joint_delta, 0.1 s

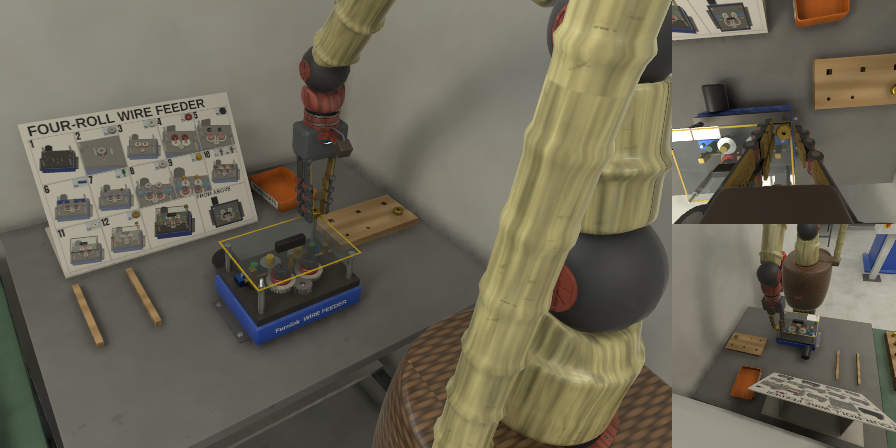R joints -2 16 36 90 0 38 -3, 587 23 151, 0 0 -100, 10 -100 0, 31. Torso joints 281. Base. Camera -198 441 726, 71 -42 -57, -46 -88 8

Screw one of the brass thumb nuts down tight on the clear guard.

R500500500501499500231500 B500500500
